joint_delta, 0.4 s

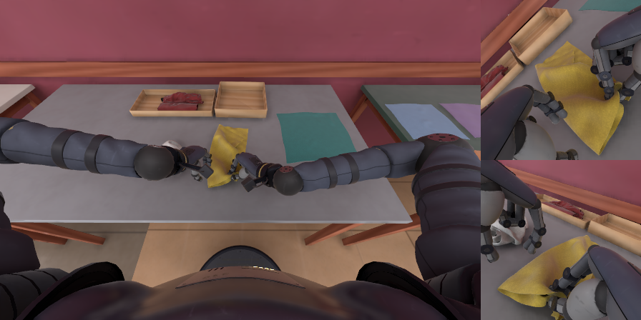R joints 76 39 -109 130 3 -50 112, 414 27 36, 7 51 -86, 91 33 27, 0, tips 15 35 125, 23 48 125, 6 49 124, -10 43 56, -22 41 51. L joints 100 51 -118 140 37 -65 91, 410 125 60, 1 -5 -100, -97 25 -2, 44, tips 15 -17 124, 23 -77 125, 7 -77 125, -10 -40 66, -21 -39 59. Torso joints 621. Base. Head 0 54. Camera 123 0 522, 58 0 -81, 0 -100 0

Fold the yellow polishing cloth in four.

R498500500499498501500500t501515495i499496498m500497498r500500500l501499501 L433427498493433408588501t500500500i500500500m500500500r500500500l501500500
